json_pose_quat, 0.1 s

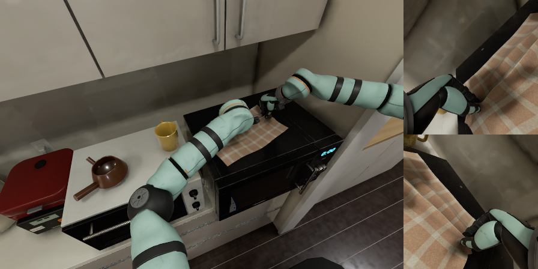R 605 -224 22, 0 0 -100, 98 20 0, 0, tips 13 30 105, 18 41 105, 3 39 106. L 558 1 21, 0 0 -100, -98 -21 0, 0, tips 12 -29 106, 18 -39 104, 3 -40 105. Camera 149 180 507, 67 -20 -71, -35 -93 -7
{"right": {"position": [0.605, -0.224, 0.022], "rotation": [0.000, -0.632, -0.775, 0.000], "gripper": 0.000, "thumb": [0.013, 0.030, 0.105], "index": [0.018, 0.041, 0.105], "middle": [0.003, 0.039, 0.106]}, "left": {"position": [0.558, 0.001, 0.021], "rotation": [0.000, 0.777, -0.630, -0.002], "gripper": 0.000, "thumb": [0.012, -0.029, 0.106], "index": [0.018, -0.039, 0.104], "middle": [0.003, -0.040, 0.105]}}

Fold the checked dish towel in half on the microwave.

{"right": {"position": [0.606, -0.223, 0.043], "thumb": [0.014, 0.042, 0.102], "index": [0.017, 0.034, 0.102], "middle": [0.003, 0.036, 0.104]}, "left": {"position": [0.559, -0.001, 0.042], "rotation": [-0.001, 0.777, -0.630, -0.001], "thumb": [0.013, -0.043, 0.102], "index": [0.017, -0.034, 0.102], "middle": [0.004, -0.037, 0.104]}}
